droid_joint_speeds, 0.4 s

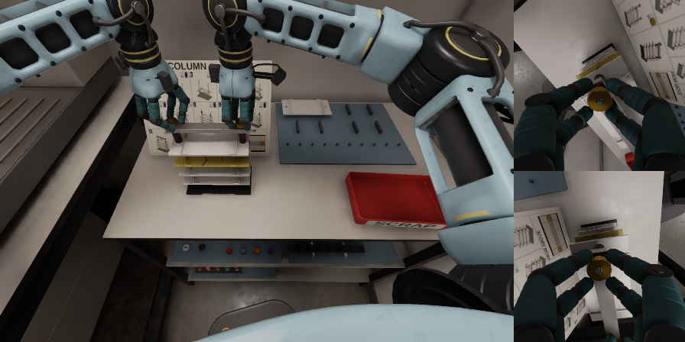R joints 103 23 -89 81 -80 98 82, 510 -74 253, 0 0 -100, -92 39 0, 13, tips 18 -14 131, 19 15 131, -19 15 132, -19 -15 131. L joints 106 19 -97 69 -75 94 3, 550 84 252, 0 0 -100, 69 -72 0, 13, tips 19 14 131, 19 -15 131, -19 -15 131, -19 15 131. Torso joints 762. Base. Camera 127 -18 574, 58 -14 -80, -24 -97 0

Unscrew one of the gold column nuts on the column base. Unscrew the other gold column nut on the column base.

[0.06, -0.01, -0.09, -0.01, 0.06, -0.05, 2.04, 1.00, 0.000, 0.015, 0.000, 0.000, -0.016, 0.000, 0.000, -0.016, 0.000, 0.000, 0.014, 0.000, -0.05, -0.01, 0.07, -0.02, -0.06, 0.04, -2.06, 0.99, 0.000, -0.015, 0.000, 0.000, 0.014, 0.000, 0.000, 0.014, 0.000, 0.000, -0.013, 0.000, 0.002, 0.000, 0.000, 0.000]
